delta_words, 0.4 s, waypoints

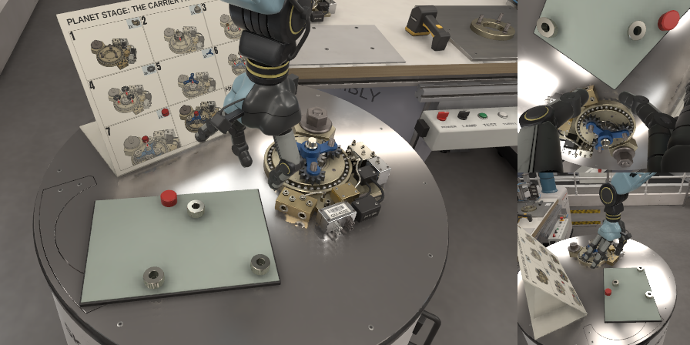R 36 482 544, 2 100 1, -70 1 72, 47, tips 0 -36 176, 30 121 160, 0 34 178, -30 122 159. Base. Camera 584, 5 67 74, 100 -7 0

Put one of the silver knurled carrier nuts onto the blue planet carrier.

R left 98 down 7 near 110 tipnear 1 ccw 13 tipleft 1t500500500i500503497m500500500r500502498
